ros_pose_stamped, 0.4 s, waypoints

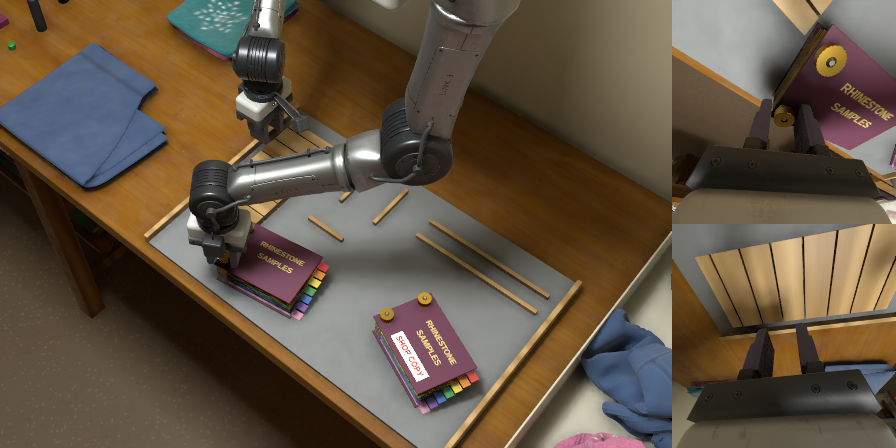R 34 -159 928, 0 0 -100, 100 6 0, 30. L 268 -39 897, 0 0 -100, -50 87 -1, 30. Base. Camera 799 666 2185, -44 -38 -81, -65 76 0
right_pose: {position: {x: 0.0337, y: -0.1593, z: 0.9277}, orientation: {x: 0.686, y: 0.728, z: -0.002, w: 0.002}}
right_gripper: {position: 0.0301}
left_pose: {position: {x: 0.2684, y: -0.0394, z: 0.8972}, orientation: {x: -0.259, y: 0.966, z: -0.003, w: 0.000}}
left_gripper: {position: 0.0301}
base: {forward: 0.0000, left: 0.0000, turn_left: 0.000}

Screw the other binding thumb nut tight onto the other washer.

right_pose: {position: {x: 0.0342, y: -0.1590, z: 0.9277}, orientation: {x: 0.686, y: 0.728, z: -0.001, w: 0.002}}
left_pose: {position: {x: 0.2683, y: -0.0387, z: 0.8973}, orientation: {x: -0.323, y: 0.946, z: 0.000, w: 0.001}}
left_gripper: {position: 0.0001}
base: {forward: 0.0000, left: -0.0001, turn_left: 0.000}
